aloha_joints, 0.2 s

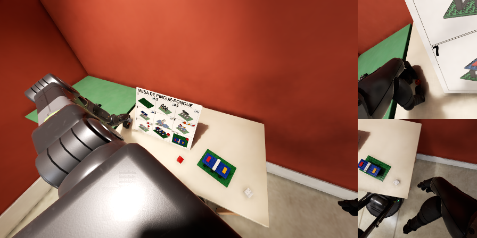R joints 68 79 -64 111 -79 85 -143, 331 -328 318, -57 29 -77, 82 8 -57, 96, tips 15 -12 123, 21 106 124, 4 106 125, -13 107 122, -28 104 102. L joints 13 85 -86 77 -41 -22 171, 205 665 -4, 5 0 -100, -74 -67 -4, 9, tips 17 -30 106, 18 -64 108, 6 -44 74, -10 -40 66, -21 -39 60. Torso joints 399. Base. Head 40 52. Camera 47 49 724, 47 39 -79, 64 -77 0
[0.227, 1.477, -1.506, 1.347, -0.723, -0.385, 2.988, 0.09, 0.017, -0.030, 0.106, 0.018, -0.064, 0.108, 0.006, -0.044, 0.074, -0.010, -0.040, 0.066, -0.021, -0.039, 0.060, 1.179, 1.387, -1.120, 1.929, -1.387, 1.481, -2.502, 1.00, 0.015, -0.012, 0.123, 0.021, 0.106, 0.124, 0.004, 0.106, 0.125, -0.013, 0.107, 0.122, -0.028, 0.104, 0.102, 0.399, 0.000, 0.000, 0.000, 0.697, 0.908]

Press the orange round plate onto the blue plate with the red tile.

[0.226, 1.488, -1.505, 1.358, -0.720, -0.386, 2.985, 0.10, 0.018, -0.030, 0.107, 0.018, -0.064, 0.108, 0.006, -0.044, 0.074, -0.010, -0.040, 0.066, -0.021, -0.039, 0.060, 1.183, 1.387, -1.116, 1.929, -1.383, 1.488, -2.501, 1.00, 0.015, -0.012, 0.123, 0.021, 0.106, 0.124, 0.004, 0.106, 0.125, -0.013, 0.107, 0.122, -0.028, 0.104, 0.102, 0.399, 0.000, 0.000, 0.000, 0.696, 0.908]
